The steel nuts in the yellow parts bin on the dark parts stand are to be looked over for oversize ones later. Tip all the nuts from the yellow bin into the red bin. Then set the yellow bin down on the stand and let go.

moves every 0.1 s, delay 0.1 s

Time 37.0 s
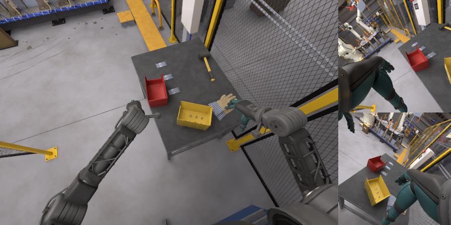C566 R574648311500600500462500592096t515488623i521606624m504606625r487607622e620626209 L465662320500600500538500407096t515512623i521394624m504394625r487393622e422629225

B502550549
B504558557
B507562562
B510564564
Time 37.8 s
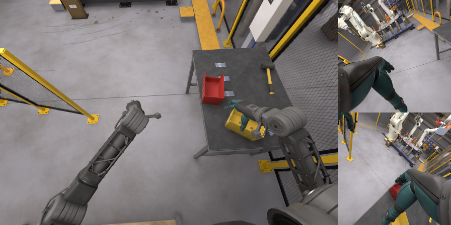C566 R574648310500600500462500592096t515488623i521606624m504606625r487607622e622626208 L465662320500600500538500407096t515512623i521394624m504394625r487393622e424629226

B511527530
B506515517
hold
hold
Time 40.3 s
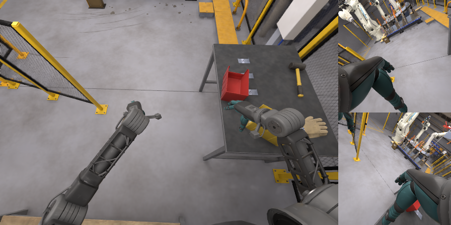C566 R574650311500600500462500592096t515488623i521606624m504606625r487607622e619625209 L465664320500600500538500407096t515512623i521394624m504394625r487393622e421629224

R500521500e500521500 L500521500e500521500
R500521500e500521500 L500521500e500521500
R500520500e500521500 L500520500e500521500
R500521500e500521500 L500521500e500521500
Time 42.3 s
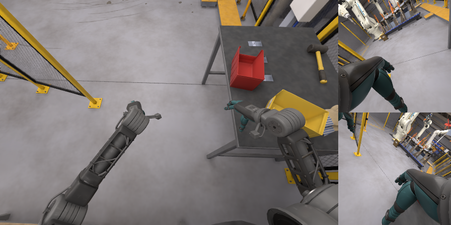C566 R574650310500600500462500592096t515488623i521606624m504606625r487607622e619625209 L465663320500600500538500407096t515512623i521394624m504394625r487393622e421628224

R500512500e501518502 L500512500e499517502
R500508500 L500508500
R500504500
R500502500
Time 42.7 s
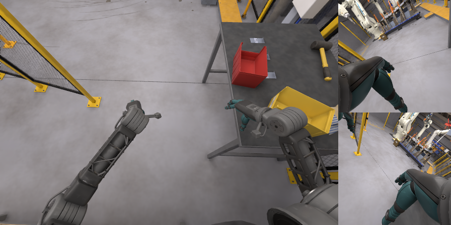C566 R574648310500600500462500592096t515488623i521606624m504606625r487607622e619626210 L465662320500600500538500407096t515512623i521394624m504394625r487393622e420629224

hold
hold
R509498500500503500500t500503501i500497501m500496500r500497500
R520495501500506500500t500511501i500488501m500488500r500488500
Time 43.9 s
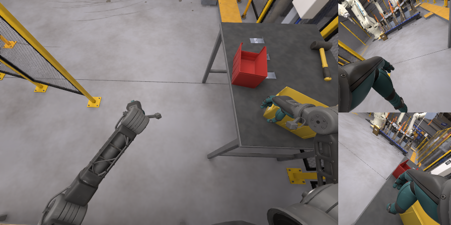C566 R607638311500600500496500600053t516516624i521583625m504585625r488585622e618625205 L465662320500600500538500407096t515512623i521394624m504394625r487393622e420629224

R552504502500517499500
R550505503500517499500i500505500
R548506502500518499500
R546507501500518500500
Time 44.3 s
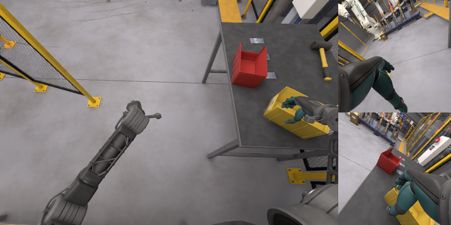C566 R629640312500600500521500598059t515510624i521584625m504584625r488585622e617626205 L465662320500600500538500407096t515512623i521394624m504394625r487393622e420629224

R543509500500518500500
R541510501500518499500
R537511501500517499500
R532511501500515499500
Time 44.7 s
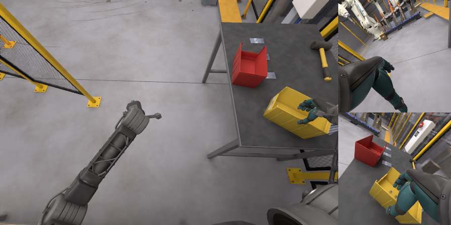C566 R647643312500600500546500589060t514509624i521584626m504584625r488585622e617627207 L465662320500600500538500407096t515512623i521394624m504394625r487393622e420629224

R524510500500512499500
R517508499500508500500
R509505499500504500500
hold
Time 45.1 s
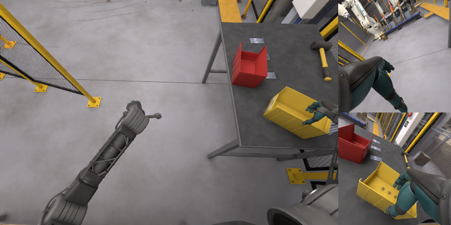C566 R656647312499600500559500581060t514509624i521584626m504584625r488585622e617628210 L465662320500600500538500407096t515512623i521394624m504394625r487393622e420629224

hold
hold
R501507500
R502515500
R502523500
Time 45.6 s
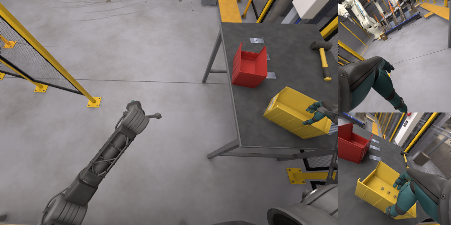C566 R657648312500600500559500581060t514509624i521584626m504584625r488585622e616629210 L465662320500600500538500407096t515512623i521394624m504394625r487393622e420629224

R502527500
R502531500e495505496
R501534500
R500536500 L500500500
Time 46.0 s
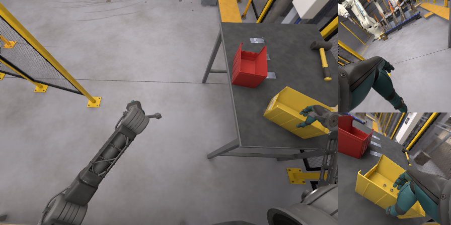C566 R658659312500600500559500581060t514509624i521584626m504584625r488585622e614630209 L465662320500600500538500407096t515512623i521394624m504394625r487393622e420629224

R498535500
R498529500
R500521500
R501514500
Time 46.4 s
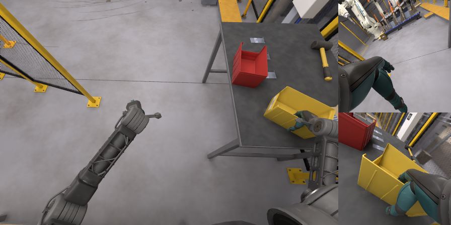C566 R657673312500600500559500581060t514509624i521584626m504584625r488585622e610632208 L465661320500600500538500407096t515512623i521394624m504394625r487393622e420629224

R501509500
hold
hold
R499502499
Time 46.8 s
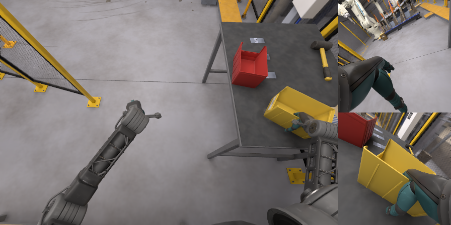C566 R658677312500600500559500581060t514509624i521584626m504584625r488585622e609633208 L465662320500600500538500407096t515512623i521394624m504394625r487393622e420629224

hold
Rt501506500i500495500m500495500r500495500
hold
Rt500506500i500495500r500495500
Rt500504500i500495500m500495500r500495500
Rt500504500i500495500r500495500
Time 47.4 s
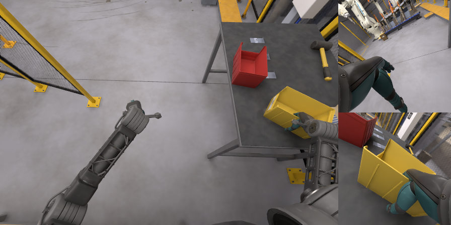C566 R658677312500600500559500581049t515515624i521579626m504580625r488580622e609633208 L465662320500600500538500407096t515512623i521394624m504394625r487393622e420629224

Ri500495500m500496500r500495500
Rt500504500i500494500m500496500r500495500
Rt500504500i500494500m500496500r500495500
Rt500504500i500494500m500496500r500495500
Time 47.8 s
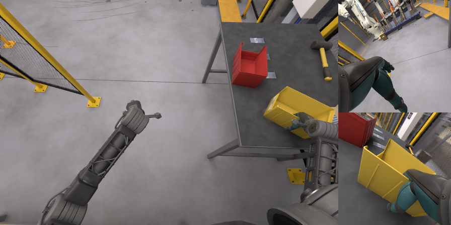C566 R658677312500600500559500581039t515519624i521572626m504574625r488573622e609633208 L465662320500600500538500407096t515512623i521394624m504394625r487393622e420629224

Rt500504500i500494500m500496500r500495500
Rt500504500i500494500m500496500r500495500
Rt500504500i500494500m500496500r500495500
Rt500504500i500494500m500496500r500495500
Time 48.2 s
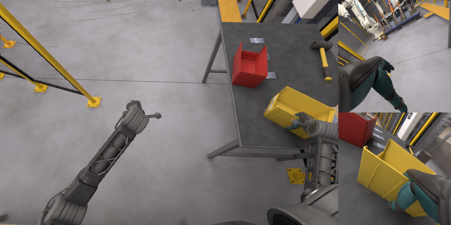C566 R658677312500600500559500581028t515524624i521564626m504569625r488567622e609633208 L465662320500600500538500407096t515512623i521394624m504394625r487393622e420629224

Rt500504500i500494500m500496501r500495500
Rt500505500i500494500m500496501r500495500
Rt500505500i500494500m500495500r500495500
Rt500505500i500494500m500494500r500494500
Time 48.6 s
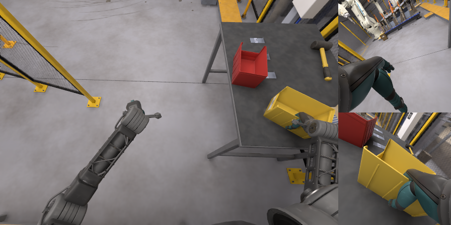C566 R658677312500600500559500581016t515529624i521557626m504564626r488561622e609633208 L465662320500600500538500407096t515512623i521394624m504394625r487393622e420629224

Rt500505500i500494500m500494500r500494500
Rt499505500m500495500r500494500
Rt499505500m500494499r500495500
Rt499500500m500494500
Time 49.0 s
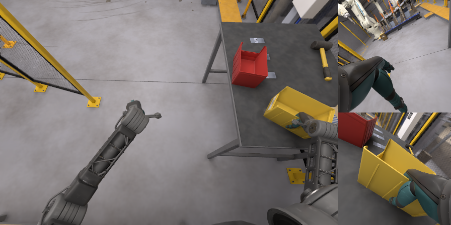C566 R658677312500600500559500581005t515534625i521551626m504557626r488553622e609633208 L465662320500600500538500407096t515512623i521394624m504394625r487393622e420629224

Rm500495500
Rt501510497i500493498m500499499r500495500
Rt503527489i498484493m500496496
Rt505540479i497476488m501492494
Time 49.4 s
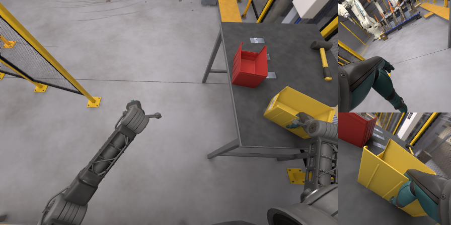C566 R658677312500600500559500581000t515536624i522550625m504552625r487550623e609633208 L465662320500600500538500407096t515512623i521394624m504394625r487393622e420629224

Rt506542475i495475486m501491495r502491495
Rt506543475i493475486
Rr502491495
R499500499i496474485
R499494499
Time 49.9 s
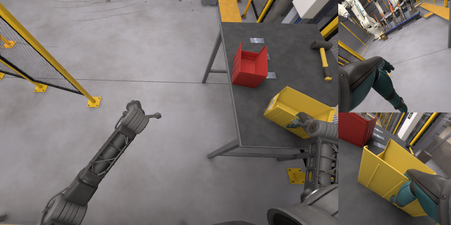C566 R658677312500600500559500581000t515537624i521549625m506550623r487549622e609633208 L465662320500600500538500407096t515512623i521394624m504394625r487393622e420629224

R500486500
R502475501501499499500
R503465502502498498500
R501454503502497498500
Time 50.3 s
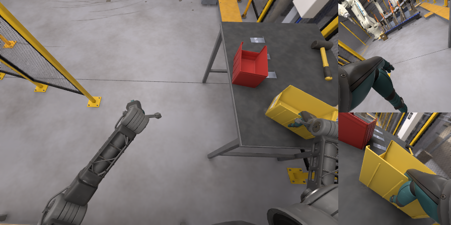C566 R658672312499600500559501581000t515537624i521549625m506549623r487548622e610632208 L465661320500600500538500407096t515512623i521394624m504394625r487393622e420629224

R499447506502497499500
R495445511502496499500
R492447517502494499500e520488513
R488451523502493499500
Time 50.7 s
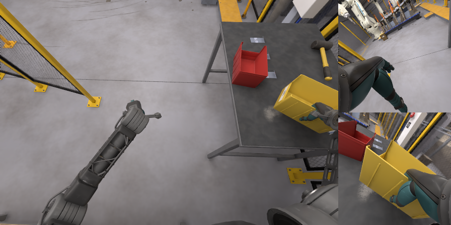C566 R657652314501600502555498584000t515537624i521549625m506549623r487548622e616629210 L465661320500600500538500407096t515512623i521394624m504394625r487393622e420629224

R486456528501492499500
R482465536500491498500
R480473542499490496500
R480480547498489492500
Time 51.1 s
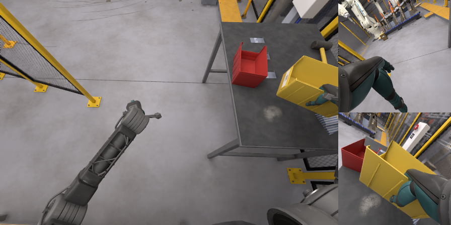C566 R651634326502600502545497589000t515537624i521549625m506549623r487548622e626623221 L465662320500600500538500407096t515512623i521394624m504394625r487393622e420629224

R483484549497489488500e523474542
R488485546496490486500
R494483542496491484500
R497483538497491483500m499494497r502492496
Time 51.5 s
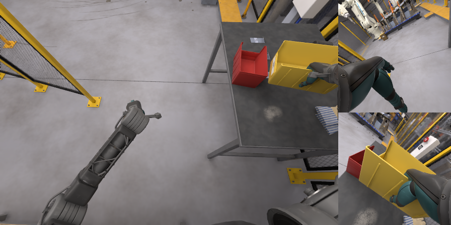C566 R644627345516599498530497595000t515537624i521549625m506549623r487548622e635613239 L465662320500600500538500408096t515512623i521394624m504394625r487393622e420629224

R497484537497491483500
R497485537497492483500
R497485538498492483500e508458532
R497485539499492483500
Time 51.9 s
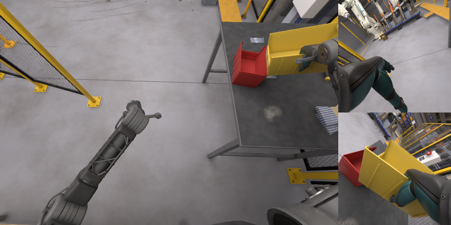C566 R644621361540591494517498599000t515537624i521548625m504549623r488548622e640598254 L465662320500600500538500407096t515512623i521394624m504394625r487393622e420629224

R497486538499492483500
R498488533500494484500
R500490528501495485500e494427527
R502491524501496485500e484430529
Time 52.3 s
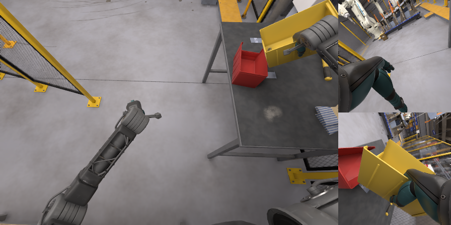C566 R644615376562579497506499600000t515537624i521548625m504549623r488549622e642575267 L465662320500600500538500407096t515512623i521394624m504394625r487393622e420629224

R502492523500496484500
R502494521500497483500i497475486m501495497r501490494
R504494515501498484500
R506496509502498486500
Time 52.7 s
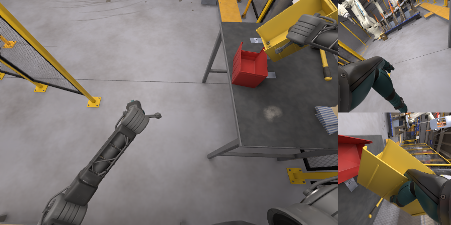C566 R646611386579562500501500600000t515537624i521548625m504549623r487549622e633551279 L465662320500600500538500408096t515512623i521394624m504394625r487393622e420629224

R507497504502499489500
R505497501501500492500i497475486m500494497r504489495
hold
hold
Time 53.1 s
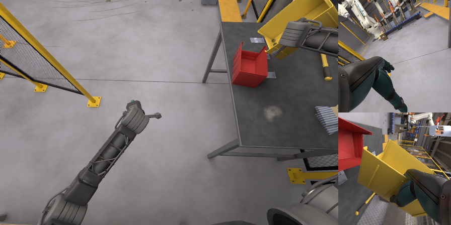C566 R648610388588548501499499600000t514537624i521548625m505549623r485548622e629548284 L465662320500600500538500407096t515512623i521394624m504394625r487393622e420629224

R500499501502500500500
Rm500495497r505489493
hold
R500499500
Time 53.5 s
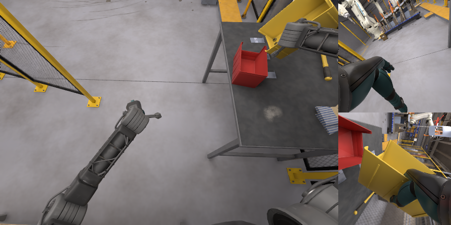C566 R648610388588547502499498600000t514537624i521548625m504549623r485548622e629548284 L465662320500600500538500407096t515512623i521394624m504394625r487393622e420629224

hold
R501499499
B500499501
R502499500
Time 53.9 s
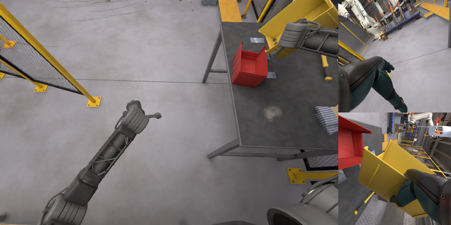C566 R648610388588547502499498600000t514537624i521548625m504549623r485548622e629548283 L465662320500600500538500407096t515512623i521394624m504394625r487393622e420629224

R502498500501501500500 B500500502
R503499498m501496498r505488493
R502499498 B500500502
R503499498 B500500502
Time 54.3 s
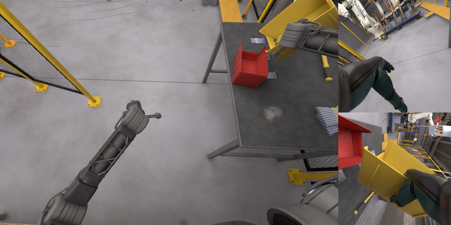C566 R649610387588547501500498600000t515537624i521548625m504549623r487548622e629548283 L465662320500600500538500407096t515512623i521394624m504394625r487393622e420629224

R504498499t506543475m501495497r498493495 B500500503
R504499498501501500500 B500500503
R504499498 B500500503
R505499498501501500500i497476487m500493497r501490494 B500500503
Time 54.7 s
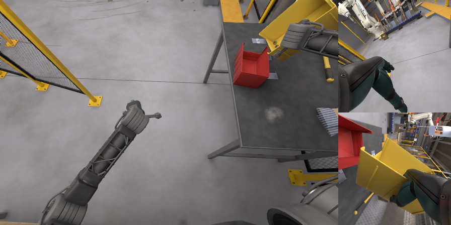C566 R651610386588547500501498600000t514537624i521548625m505550623r488551622e631549282 L465662320500600500538500407096t515512623i521394624m504394625r487393622e420629224

R505498497 B500500504
R505498497501501500500 B500500504
R505499496 B500500504
R506499496501501500500 B500500504
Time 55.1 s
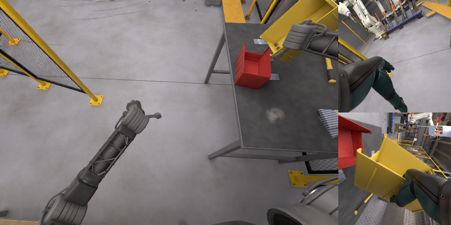C566 R653610385588547499502498600000t514537624i521547625m505550624r488552622e632550280 L465662320500600500538500407096t515512623i521394624m504394625r487393622e420629224

R506499496501501500500 B500500505
R506499496 B500500505
R506499496501501500500 B500500505
R507499496 B500500505
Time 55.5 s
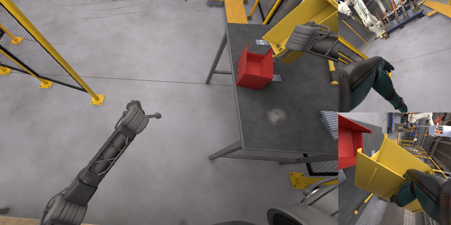C566 R655610383588547498503498600000t514537624i521547625m505550624r488552621e634552278 L465662320500600500538500407096t515512623i521394624m504394625r487393622e420629224

R507499496501501500500 B500500505
R507499496501501500500 B500500505
R507498496501501500500 B500500505
R507498495501501500500 B500500505
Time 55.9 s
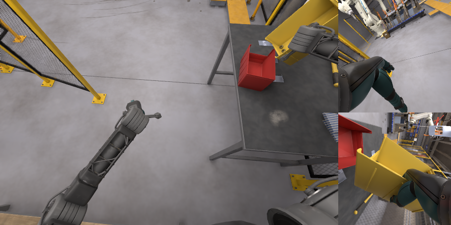C566 R658610381588547497504498600000t514537624i521547625m505550624r488552621e636554276 L465662320500600500538500407096t515512623i521394624m504394625r487393622e420629224

R507499495501502500500t508543475i497478488m500493496r501490495 B500500506
R507499495 B500500506
R507499496 B500500506
R506499495501501500500 B500500505
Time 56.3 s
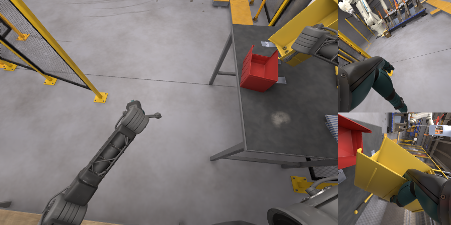C566 R661610378588547495507498600000t514537624i521547625m504550623r488551621e639558273 L465662320500600500538500407096t515512623i521394624m504394625r487393622e420629224

R506499495e503504496 B500500505
R506498496501501500500 B500500506
R507499496501501500500 B500500506
R508499495 B500500506
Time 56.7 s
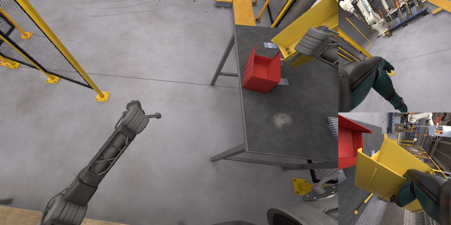C566 R664610376588547494508498600000t514537624i521547625m504550623r488551622e640560270 L465662320500600500538500407096t515512623i521394624m504394625r487393622e420629224

R507499495501502500500 B500500505
R507498495 B500500505
R507499495 B500500505
R507498495501501500500 B500500505
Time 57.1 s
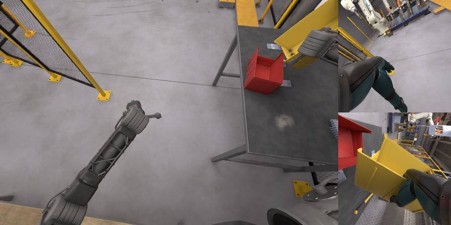C566 R667610374588547492510498599000t514537624i521547625m504550623r488551621e640555270 L465662320500600500538500407096t515512623i521394624m504394625r487393622e420629224

R506499495 B500500505
R505498496501501500500 B500500505
R505499496 B500500505
R505499496500501500500t509543475i497478488 B500500505
